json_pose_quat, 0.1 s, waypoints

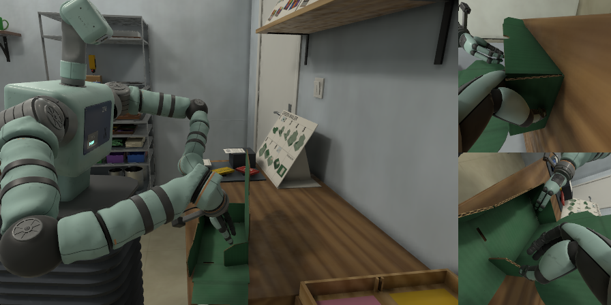R 494 -225 882, 41 1 -91, -2 100 0, 19, tips 13 23 104, 18 55 105, 4 55 105. L 474 -7 823, 65 -1 -76, -8 99 -9, 6, tips 12 -32 103, 18 -49 104, 4 -51 105. Camera 490 -896 1276, 0 96 -27, 100 1 2
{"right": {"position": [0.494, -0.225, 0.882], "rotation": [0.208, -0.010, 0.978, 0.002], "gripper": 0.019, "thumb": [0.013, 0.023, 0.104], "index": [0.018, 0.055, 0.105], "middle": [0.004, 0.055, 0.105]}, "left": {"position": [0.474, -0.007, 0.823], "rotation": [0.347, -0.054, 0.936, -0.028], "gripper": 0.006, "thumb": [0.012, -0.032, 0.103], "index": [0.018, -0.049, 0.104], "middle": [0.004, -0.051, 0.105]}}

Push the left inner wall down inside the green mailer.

{"right": {"position": [0.500, -0.162, 0.893], "gripper": 0.005, "thumb": [0.013, 0.031, 0.104], "index": [0.018, 0.046, 0.105], "middle": [0.004, 0.048, 0.105]}, "left": {"position": [0.475, -0.006, 0.817], "rotation": [0.362, -0.053, 0.930, -0.026], "gripper": 0.000, "thumb": [0.014, -0.040, 0.100], "index": [0.017, -0.045, 0.103], "middle": [0.004, -0.049, 0.104]}}
